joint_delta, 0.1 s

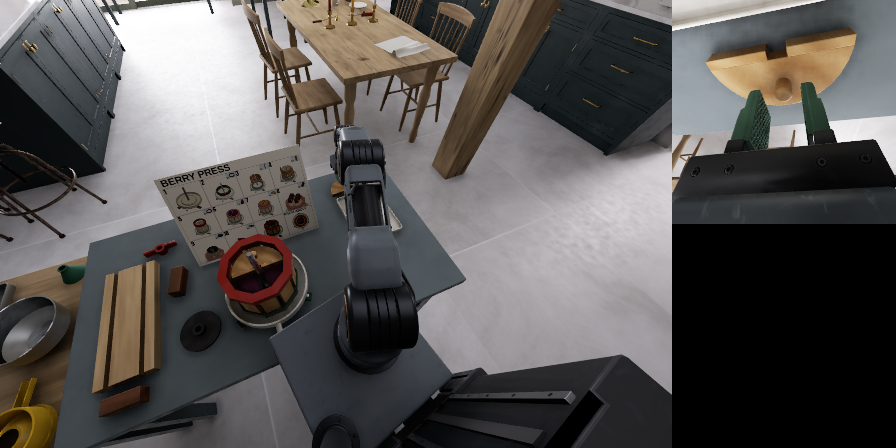R joints 29 68 54 0 58 -21, 590 -297 814, 0 0 -100, 15 99 0, 34. Torso joints 505. Base. Camera 0 127 1522, 48 -31 -82, -55 -84 0

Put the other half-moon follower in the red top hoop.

R501506498500496499500 B500500500
